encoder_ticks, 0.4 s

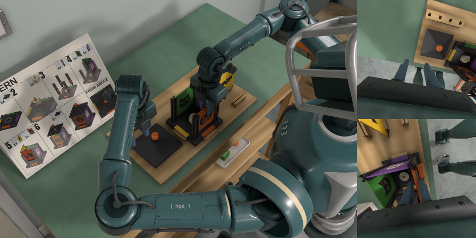R joints 102 17 -98 100 -79 84 -8, 410 -7 133, 0 0 -100, -100 1 0, 17. L joints 102 53 -89 103 -81 98 -129, 450 244 190, 0 0 -100, -1 -100 0, 40. Torso joints 356. Base. Camera -59 594 1050, 43 -44 -79, -72 -70 -1
3209,2238,931,3182,1146,3000,1959,17,3205,2649,1034,3225,1129,3164,577,40,356,0,0,2048

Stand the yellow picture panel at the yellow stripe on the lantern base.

3244,2339,961,3195,1179,3056,1876,22,3205,2649,1034,3225,1129,3164,577,40,356,0,0,2048
